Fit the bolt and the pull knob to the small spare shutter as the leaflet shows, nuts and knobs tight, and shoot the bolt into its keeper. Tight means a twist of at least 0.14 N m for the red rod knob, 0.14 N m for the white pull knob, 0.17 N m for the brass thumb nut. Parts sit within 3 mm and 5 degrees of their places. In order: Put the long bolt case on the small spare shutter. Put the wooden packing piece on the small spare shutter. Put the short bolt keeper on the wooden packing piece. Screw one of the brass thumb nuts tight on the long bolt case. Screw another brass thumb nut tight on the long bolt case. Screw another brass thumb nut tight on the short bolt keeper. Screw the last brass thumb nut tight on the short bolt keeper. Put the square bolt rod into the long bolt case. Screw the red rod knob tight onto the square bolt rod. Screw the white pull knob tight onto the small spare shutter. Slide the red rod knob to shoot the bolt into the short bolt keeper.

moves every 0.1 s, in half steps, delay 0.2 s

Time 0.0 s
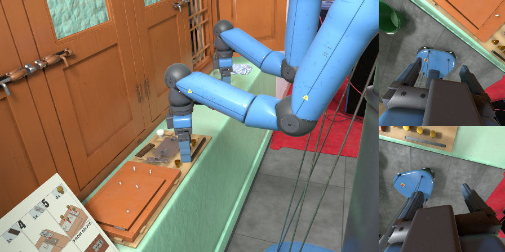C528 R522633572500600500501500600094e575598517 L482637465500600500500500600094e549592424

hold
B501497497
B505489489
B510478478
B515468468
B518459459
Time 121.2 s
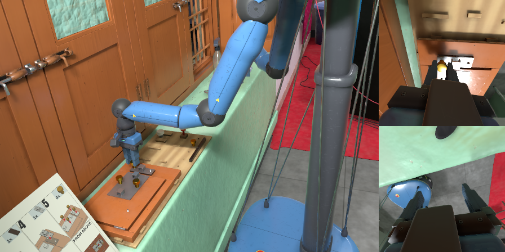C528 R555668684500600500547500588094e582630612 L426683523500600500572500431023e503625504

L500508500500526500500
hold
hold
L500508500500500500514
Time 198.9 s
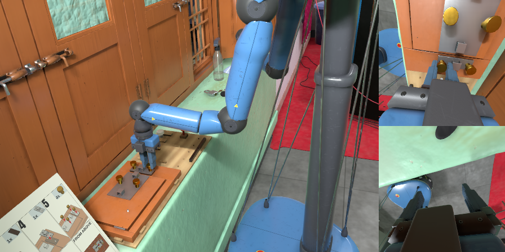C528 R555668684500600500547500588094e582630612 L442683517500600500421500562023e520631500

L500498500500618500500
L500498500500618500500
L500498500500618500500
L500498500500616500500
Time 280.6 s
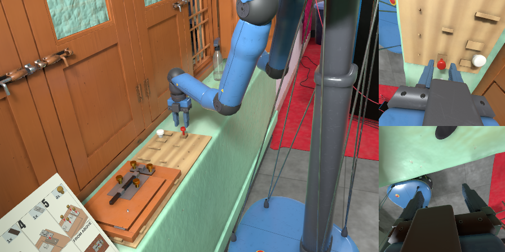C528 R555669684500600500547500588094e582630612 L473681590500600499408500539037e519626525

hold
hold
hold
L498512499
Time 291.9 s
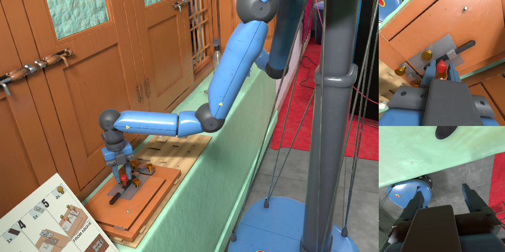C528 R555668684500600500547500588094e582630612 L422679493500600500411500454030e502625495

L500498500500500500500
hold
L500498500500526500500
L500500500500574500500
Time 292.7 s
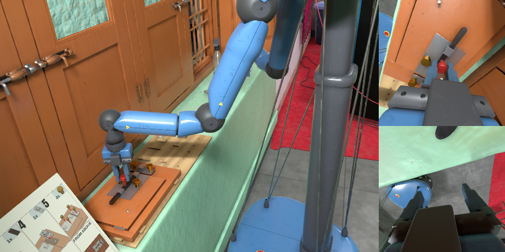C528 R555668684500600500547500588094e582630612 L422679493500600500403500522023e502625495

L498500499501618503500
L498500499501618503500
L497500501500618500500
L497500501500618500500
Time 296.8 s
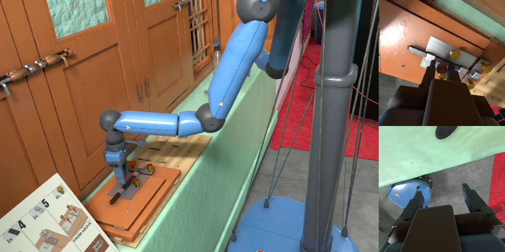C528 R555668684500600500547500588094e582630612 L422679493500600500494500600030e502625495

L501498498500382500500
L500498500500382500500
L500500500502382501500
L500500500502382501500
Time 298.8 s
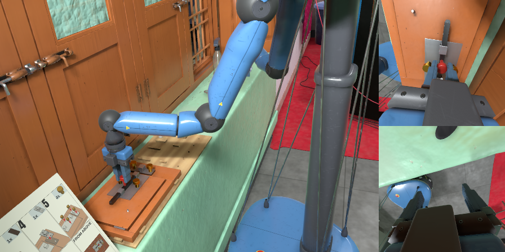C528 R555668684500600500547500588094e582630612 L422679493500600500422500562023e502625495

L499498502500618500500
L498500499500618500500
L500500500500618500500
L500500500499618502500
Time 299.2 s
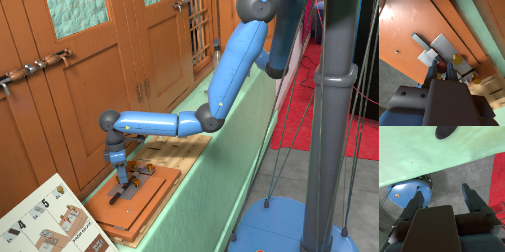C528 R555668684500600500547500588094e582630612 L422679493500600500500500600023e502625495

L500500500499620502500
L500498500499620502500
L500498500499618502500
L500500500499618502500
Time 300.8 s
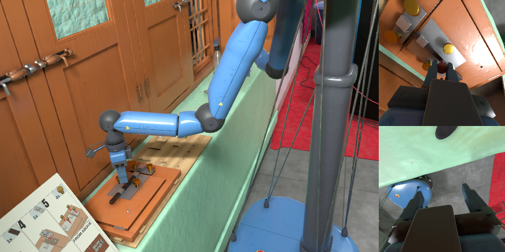C528 R555668684500600500547500588094e582630612 L422679493500600500524500403023e502625495

hold
hold
hold
hold
L500496500500500500514
L500496500500500500507
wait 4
L502502501500472500500
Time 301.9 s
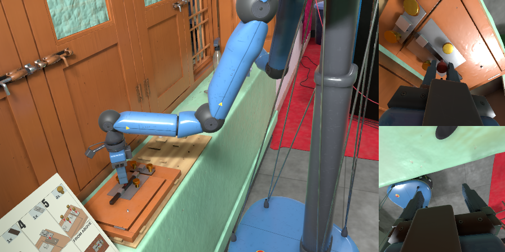C528 R555668684500600500547500588094e582630612 L422679493500600500524500403030e502625495

L500502500500426500500
L500500500500394500500
L500498500500382500500
L502498501500382500500
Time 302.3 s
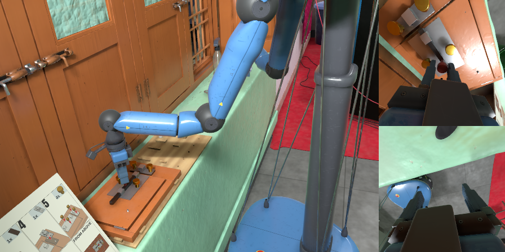C528 R555668684500600500547500588094e582630612 L422679493500600500558500418030e502625495

L502500501500382500500
L500502500500382500500
L500500500500382500500
L500500500501382498500
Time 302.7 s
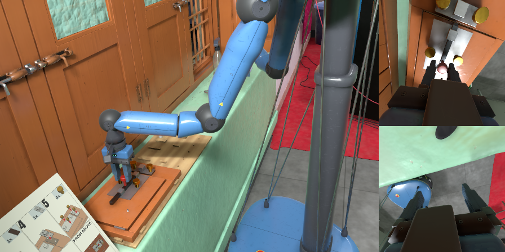C528 R555668684500600500547500588094e582630612 L422679493500600500600501495030e502625495

L500500500501382498500
L501500498500382500500
L501500498500382500500
L500500500500382500500
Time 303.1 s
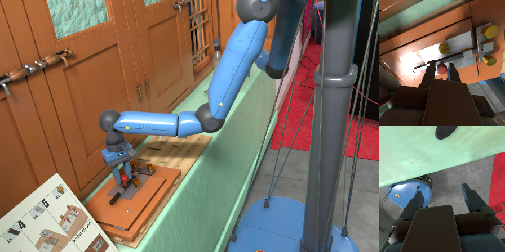C528 R555668684500600500547500588094e582630612 L422679493500600500566500575030e502625495

L500498500500382500500
L500498500500382500500
L500498500500382500500
L500500500500382500500
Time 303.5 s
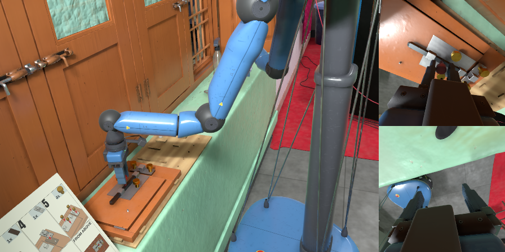C528 R555668684500600500547500588094e582630612 L422679493500600500483500598030e502625495

L500500500500382500500
L500498500500384500500
L500498500500382500500
L500500500502382501500
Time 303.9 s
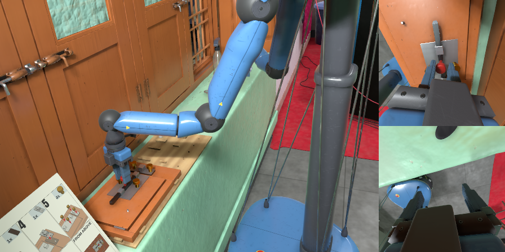C528 R555668684500600500547500588094e582630612 L422679493500600500412500548030e502625495

L500500500500382500500
L500500500500410500470
L500500500499458502500
hold
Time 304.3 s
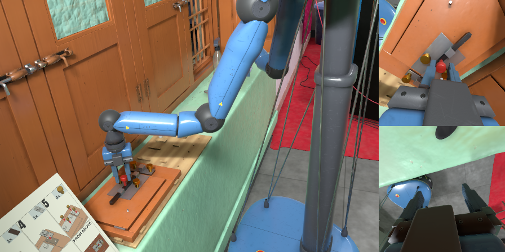C528 R555668684500600500547500588094e582630612 L422679493500600500407500463030e502625495

L502500501500500500500
hold
hold
L500500500500526500500
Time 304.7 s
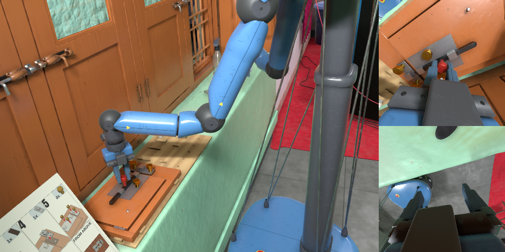C528 R555668684500600500547500588094e582630612 L422679493500600500411500454023e502625495

L500500500500574500500
L500500500500608500500
L498500499500616500500
L498500499500616500500
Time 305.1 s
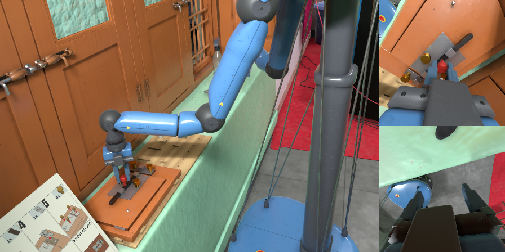C528 R555668684500600500547500588094e582630612 L422679493500600500400500501023e502625495

L498500499500618500500
L498500499499618502500
L498500499499618502500
L498500499499618502500
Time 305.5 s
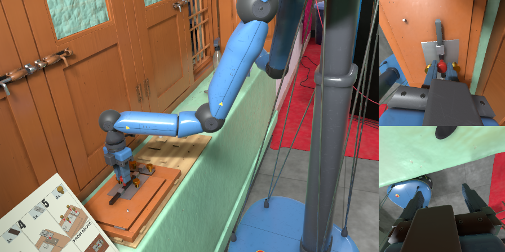C528 R555668684500600500547500588094e582630612 L422679493500600500438500578023e502625495

L497500501500618500500
L497500501500620500500
L497500501500620500500
L499500502499618502500
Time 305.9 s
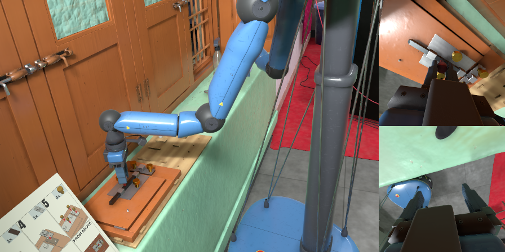C528 R555668684500600500547500588094e582630612 L422679493500600500523500597023e502625495

L499500502499618502500
L499500502499618502500
L499500502499618502500
L497500501499618502500
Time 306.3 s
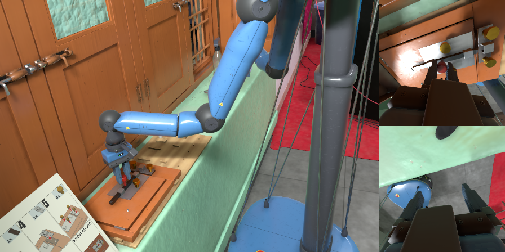C528 R555668684500600500547500588094e582630612 L422679493500600500590500543023e502625495

L497500501500618500500
L499500502500618500500
L499500502500618500500
L499500502500618500500
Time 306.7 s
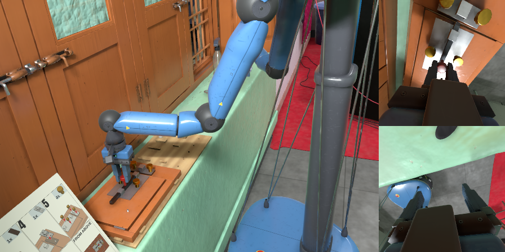C528 R555668684500600500547500588094e582630612 L422679493500600500590500456023e502625495

L500500500500620500500
L500500500502592501500
L500500500500542500500
L500500500499510502500
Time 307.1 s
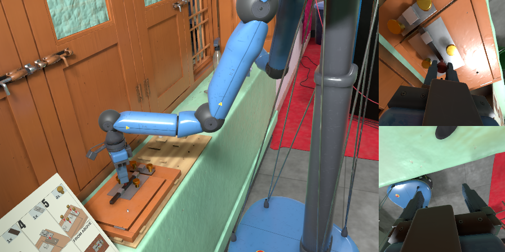C528 R555668684500600500547500588094e582630612 L422679493500600500529500404023e502625495

hold
L501500498500500500500
hold
L500500500500500500514
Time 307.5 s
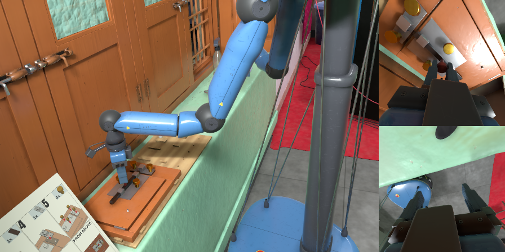C528 R555668684500600500547500588094e582630612 L422679493500600500524500403023e502625495

L500500500500500500507
hold
hold
L500498500
hold
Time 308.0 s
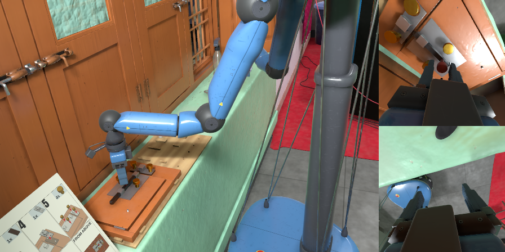C528 R555668684500600500547500588094e582630612 L422679493500600500524500403030e502625495

L500498500500474500500
L502500501500426500500
L500500500500392500500
L501500498500384500500
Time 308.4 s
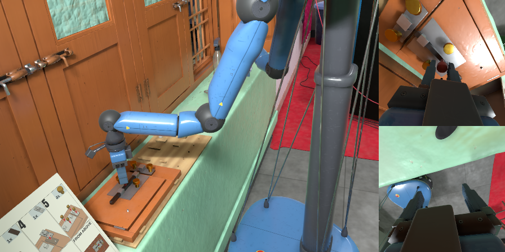C528 R555668684500600500547500588094e582630612 L422679493500600500539500408030e502625495

L501500498500382500500
L500500500500382500500
L500500500501382498500
L500498500501382498500
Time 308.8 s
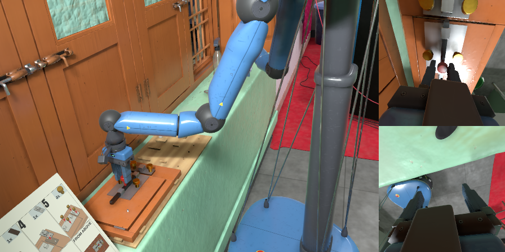C528 R555668684500600500547500588094e582630612 L422679493499600500596501472030e502625495

L500498500500382500500
L500498500500382500500
L502500501500382500500
L500500500500382500500
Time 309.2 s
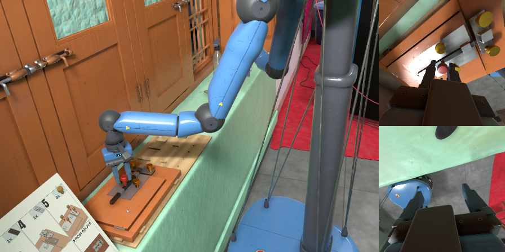C528 R555668684500600500547500588094e582630612 L422679493500600500581500558030e502625495

L500500500500382500500
L500500500500382500500
L500500500500382500500
L502500501500382500500
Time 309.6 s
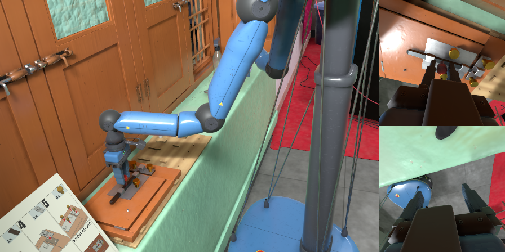C528 R555668684500600500547500588094e582630612 L422679493500600500505500600030e502625495

L503500499500382500500
L501500498500382500500
L500500500502382501500
L500498500502382501500
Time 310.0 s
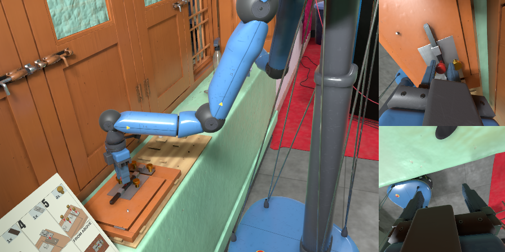C528 R555668684500600500547500588094e582630612 L422679493500600500425500566030e502625495

L500498500500382500500
L500500500500382500500
L500500500500382500500
L500500500500382500500
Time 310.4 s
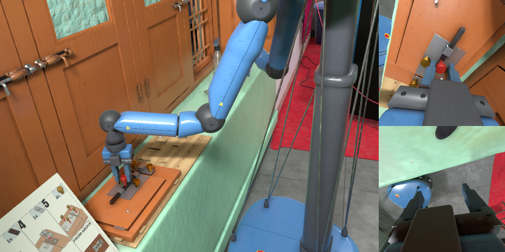C528 R555668684500600500547500588094e582630612 L422679493500600500402500482030e502625495

L500500500500382500500
L500500500500384500500
L500498500500410500470
L500498500500456500500
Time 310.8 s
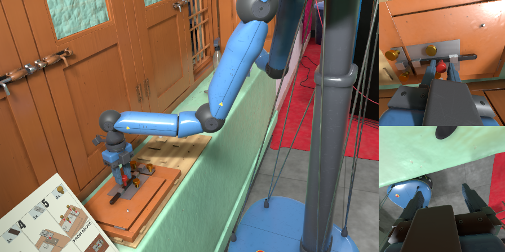C528 R555668684500600500547500588094e582630612 L422679493500600500453500412030e502625495

hold
hold
hold
hold
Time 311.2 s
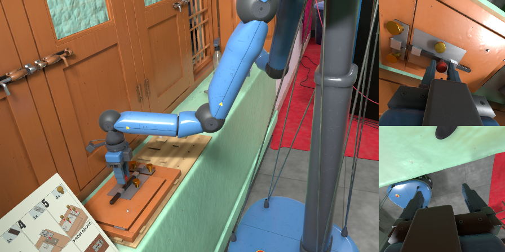C528 R555668684500600500547500588094e582630612 L422679493500600500481500402024e502625495

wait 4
L500502500
hold
hold
L500502500500550500500
L500502500500600500500
L500502500500616500500
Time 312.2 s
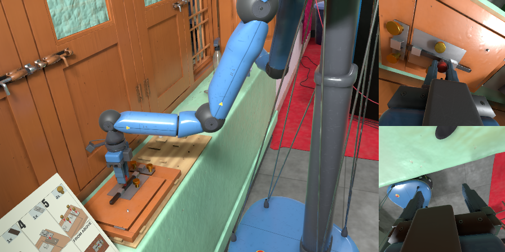C528 R555668684500600500547500588094e582630612 L422679493500600500466500406023e502625495

L501502498500618500500
L499502497500618500500
L499502497500618500500
L500502500500618500500
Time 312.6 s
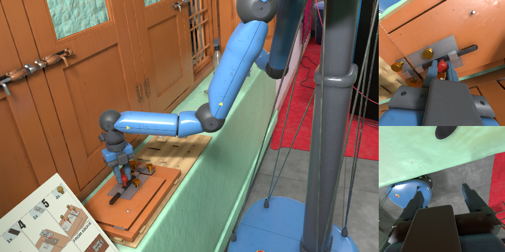C528 R555668684500600500547500588094e582630612 L422679493500600500406500467023e502625495

L498502499500618500500
L498502499500620500500
L498502499500620500500
L498502499502618501500
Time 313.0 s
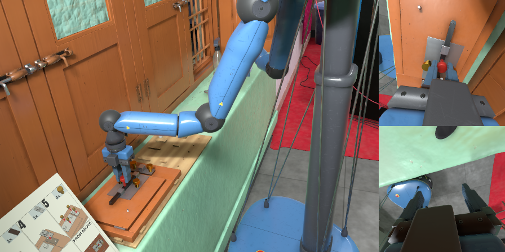C528 R555668684500600500547500588094e582630612 L422679493500600500415500553023e502625495

L497502501502618501500
L497502501499618502500
L497502501501618503500
L497502503502618501500
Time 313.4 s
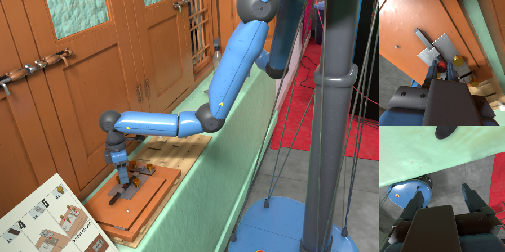C528 R555668684500600500547500588094e582630612 L423679493500600500489501599023e502625495

L497502503500618500500
L497502503500620500500
L498502504500620500500
L498502504501618503500
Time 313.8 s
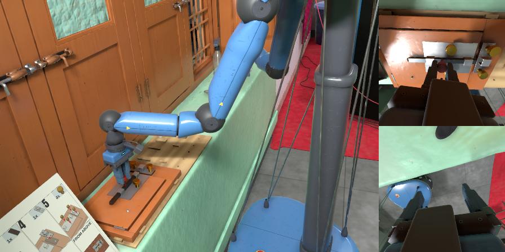C528 R555668684500600500547500588094e582630612 L422679493501600500571500570023e502625495

L499502502501618503500
L499502502500618500500
L499502502500620500500
L499502502500620500500
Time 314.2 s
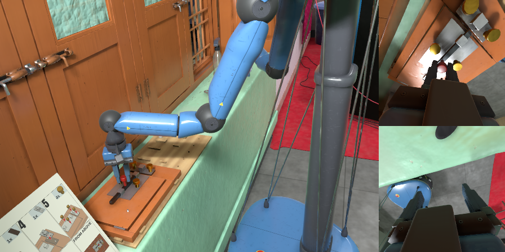C528 R555668684500600500547500588094e582630612 L422679493500600500599500489024e502625495

L498502499500620500500
L498502499500620500500
L498500499500612500500
L500500500500570500500
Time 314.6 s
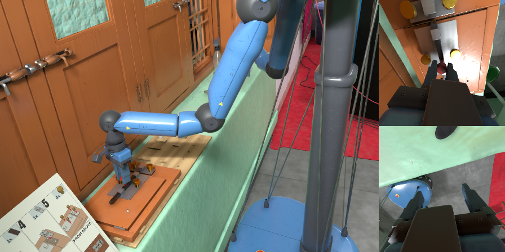C528 R555668684500600500547500588094e582630612 L422680493500600500553500415024e502625495

L500500500500526500500
hold
hold
L500500500500500500515
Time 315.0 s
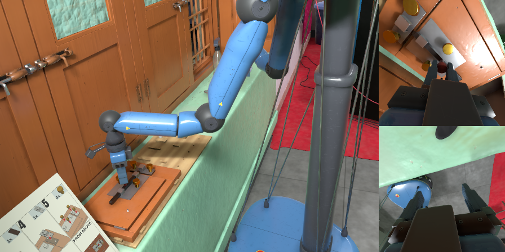C528 R555668684500600500547500588094e582630612 L422680493500600500525500403023e502625495

L500500500500500500509
hold
hold
hold
hold
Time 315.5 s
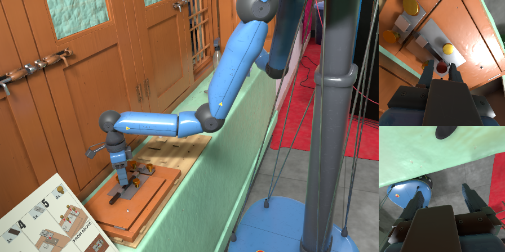C528 R555668684500600500547500588094e582630612 L422680493500600500525500403034e502625495

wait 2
L500482500
L502468501500500500518
L515466515500492500500
L533474534500482500500
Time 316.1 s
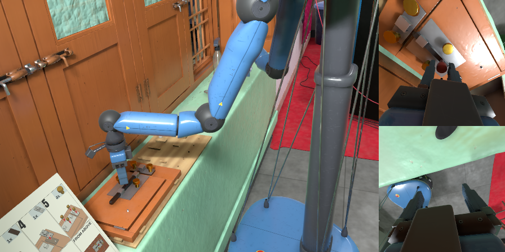C528 R555668684500600500547500588094e582630612 L422677493500600500525500403032e502625495

L541484566500466500500
L544492594500454500500
L540496607500444500500
L535498609500436500500
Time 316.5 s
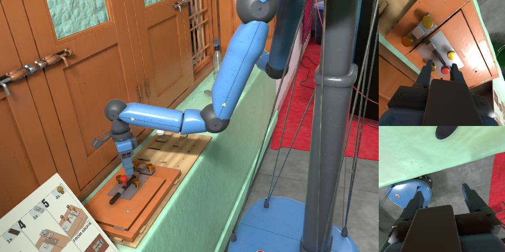C528 R555668684500600500547500588094e582630612 L429672504500600500543500410050e509628499

L531502610503430499500
L529506609503426499500
L529510609500424500500
L527510608500422500500
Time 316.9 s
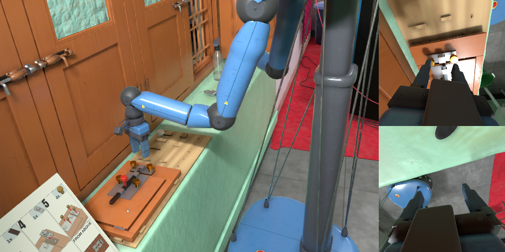C528 R555668684500600500547500588094e582630612 L437672528500600500581500441050e512629505

L525510607503420499500
L522512608502420501500
L520514609502422501500
L516512612502426501500
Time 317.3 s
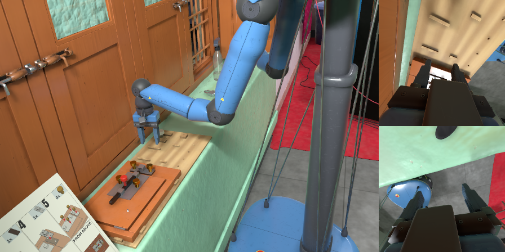C528 R555668684500600500547500588094e582630612 L443675552500600499600500497050e511627513

L514514611503430499500
L511518610503434499500
L504524605502442501500
L499530598502452501500
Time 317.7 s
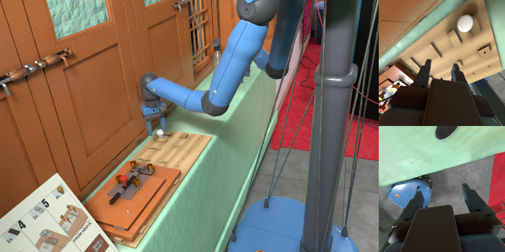C528 R555668684500600500547500588094e582630612 L446678576500600500587500549050e506621526

L493530571502466501500
L488526543502480501500
L490516518502490501500
L496504505
